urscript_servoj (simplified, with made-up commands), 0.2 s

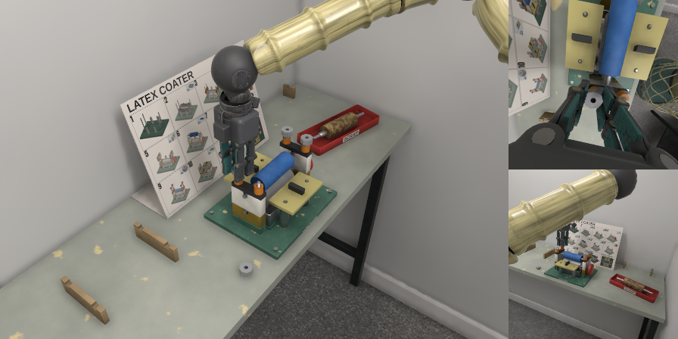R joints 129 46 44 102 -67 -71 155, 747 -299 176, 0 0 -100, -92 40 0, 25. Torso joints 605. Base. Camera 432 397 792, 29 -72 -63, -93 -37 0
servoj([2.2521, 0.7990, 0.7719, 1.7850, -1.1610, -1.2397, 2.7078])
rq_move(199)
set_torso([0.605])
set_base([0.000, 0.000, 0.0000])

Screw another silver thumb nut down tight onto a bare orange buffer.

servoj([2.2504, 0.8004, 0.7753, 1.7845, -1.1610, -1.2418, 2.6690])
rq_move(165)
set_base([0.000, 0.000, 0.0003])
